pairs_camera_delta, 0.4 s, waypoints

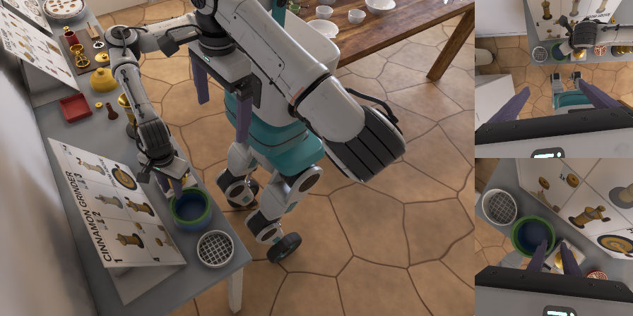R -193 99 916, 0 59 80, -89 -36 27, 34. L -32 -88 642, 0 59 80, -61 -64 47, 128. Base. Camera 896, 0 -59 -81

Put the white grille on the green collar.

R: position x=-54 y=-109 z=+9 rotation rx=+0.1 ry=+0.1 rz=+0.0 | L: position x=-12 y=+120 z=+72 rotation rx=+0.2 ry=-9.4 rz=-13.0 | base forward=+0 left=+0 turn_left=+0.0
